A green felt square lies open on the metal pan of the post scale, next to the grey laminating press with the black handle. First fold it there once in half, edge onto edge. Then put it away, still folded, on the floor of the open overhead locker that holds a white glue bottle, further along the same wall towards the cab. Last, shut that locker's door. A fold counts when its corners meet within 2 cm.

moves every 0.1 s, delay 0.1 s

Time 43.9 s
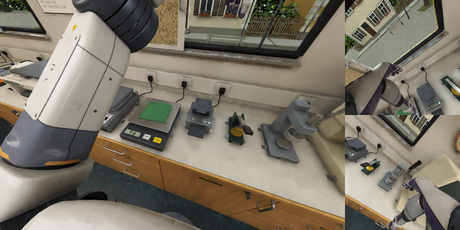C545 R627547265500600500531500595096t515488623i521606624m504606625r487607622l472604602e636560187 L551509363500600500470500405096t515512623i521394624m504394625r487393622l472396602e480507311 E518545

R500484500e499482497 L500484500e496481504
R500489500e499486496 L500489500e496485504
R500493500e499492498 L500493500e498491502
hold
hold
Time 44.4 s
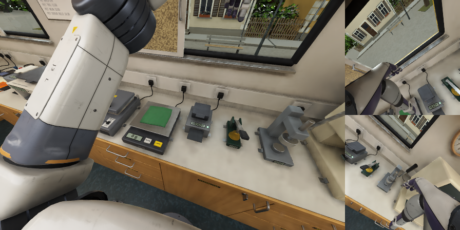C545 R627549265500600500531500595096t515488623i521606624m504606625r487607622l472604602e636560186 L551511363500600500470500405096t515512623i521394624m504394625r487393622l472396602e479507313 E518545

hold
hold
hold
B500502500
B500511500
B500525500
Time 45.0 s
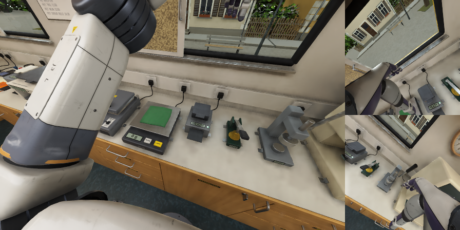C545 R627549265500600500531500595096t515488623i521606624m504606625r487607622l472604602e636559187 L551511363500600500470500405096t515512623i521394624m504394625r487393622l472396602e478507313 E518545

B501540499
B501551499
B501558499
B501560500
B501558499
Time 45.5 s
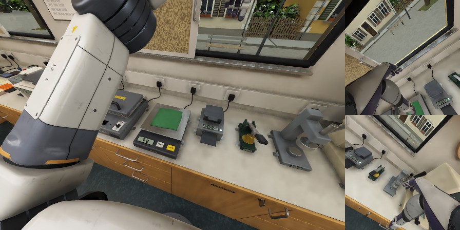C545 R627548265500600500531500595096t515488623i521606624m504606625r487607622l472604602e633559187 L551511363500600500470500405096t515512623i521394624m504394625r487393622l472396602e476507313 E518545

B501551499
B500542499
B500529500
B501515500
hold
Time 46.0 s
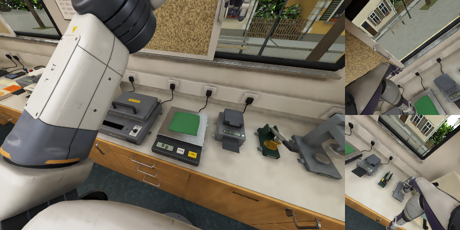C545 R627548264500600500531500595096t515488623i521606624m504606625r487607622l472604602e637559186 L551511363500600500470500405096t515512623i521394624m504394625r487393622l472396602e480507312 E518545

hold
hold
hold
hold
hold
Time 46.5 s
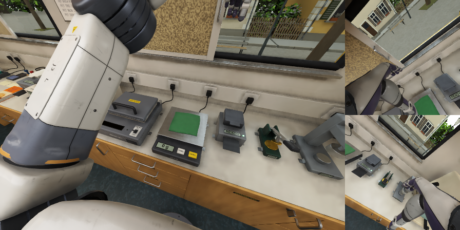C545 R627549265500600500531500595096t515488623i521606624m504606625r487607622l472604602e636559187 L551511363500600500470500405096t515512623i521394624m504394625r487393622l472396602e478507313 E518545

hold
hold
hold
hold
hold
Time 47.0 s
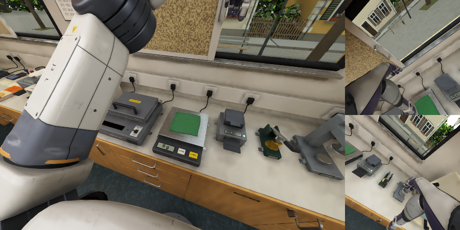C545 R627549265500600500531500595096t515488623i521606624m504606625r487607622l472604602e636559187 L551511363500600500470500405096t515512623i521394624m504394625r487393622l472396602e478507313 E518545

R499498500
R500495500e500495500 L500501500e496498504
R501492500e500492500 Le494496507
R500490500e500489499 Le492494508
R500487500e500487499 Le492493509
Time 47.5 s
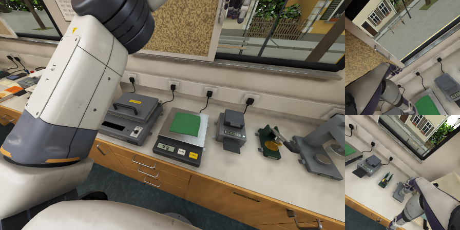C545 R627548265500600500531500595096t515488623i521606624m504606625r487607622l472604602e636559187 L551513363500600500470500405096t515512623i521394624m504394625r487393622l472396602e477508314 E518545

R500484500e500484500 Le491492510
R500482500e500482500 Le490491510
R500482500e500481500 Le491490510
R500480500e500479500 Le491489510
R500478500e500478500 Le491489510
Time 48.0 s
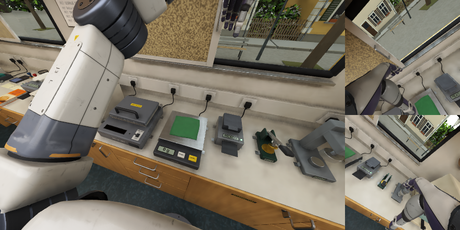C545 R627548264500600500531500595096t515488623i521606624m504606625r487607622l472604602e636559187 L551521363500600500470500405096t515512623i521394624m504394625r487393622l472396602e473512318 E518545

R500478500e500478500 Le492489509
R500477500e500478501 Le492489508
R500478500e500478501 Le493489508
R500479500e500478500 Le493489508
R500480500e500479499 Le494489507
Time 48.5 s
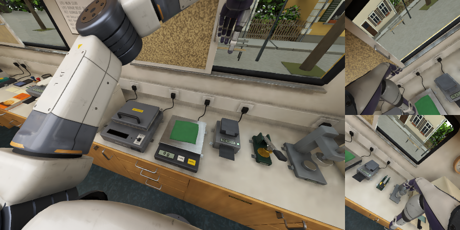C545 R627548264500600500531500595096t515488623i521606624m504606625r487607622l472604602e636559187 L551532363500600500470500405096t515512623i521394624m504394625r487393622l472396602e468517323 E518545

R500481500e500480499 Le494489506
R500483500e500483499 L500500500e495490505
R500485500e500485500 Le497492505
R500489500e500488500 Le497494504
R500491500e500491500
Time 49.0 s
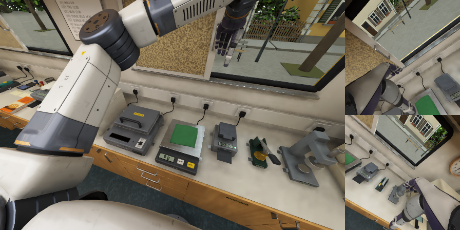C545 R627548265500600500531500595096t515488623i521606624m504606625r487607622l472604602e636559187 L551543363500600500470500405096t515512623i521394624m504394625r487393622l472396602e466522326 E518545

R500493500e500494501 L500499500
Re501496499
hold
hold
hold
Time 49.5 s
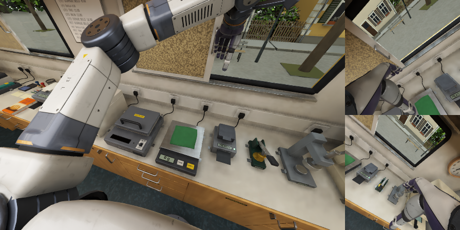C545 R627549264500600500531500595096t515488623i521606624m504606625r487607622l472604602e636559186 L551545363500600500470500405096t515512623i521394624m504394625r487393622l472396602e465524327 E518545

hold
R501500500
R502502500500501500500
R503504500500502501500
R505506500500503502500
R507508500500504502500
R508510501500505503500e498508498
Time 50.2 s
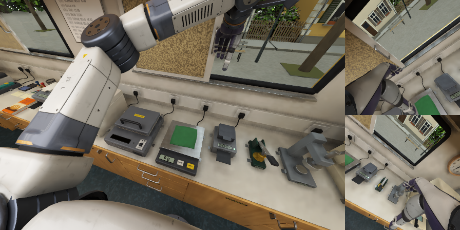C545 R629550265498600500534500594096t515488623i521606624m504606625r487607622l472604602e635561185 L551545363500600500470500405096t515512623i521394624m504394625r487393622l472396602e465524327 E518545

R509512501500506503500e499511499
R511514501500506504500e498511497
R512519502500507504500e497514495
R512521503501507505500e497517498
R511523503501507505500e497519499
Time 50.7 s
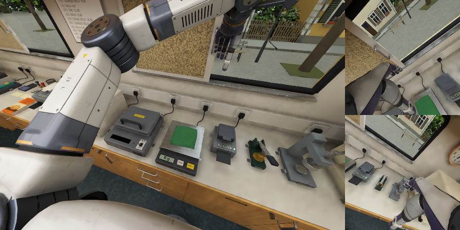C545 R633557265492600501542503590096t515488623i521606624m504606625r487607622l472604602e635565184 L551545363500600500470500405096t515512623i521394624m504394625r487393622l472396602e465524327 E518545

R511526504500508506500e496517497
R510529506500508506500e496519500
R509531509500507507500e496522502
R506533511500507507500e496524505
R503535513500506507500e495525506
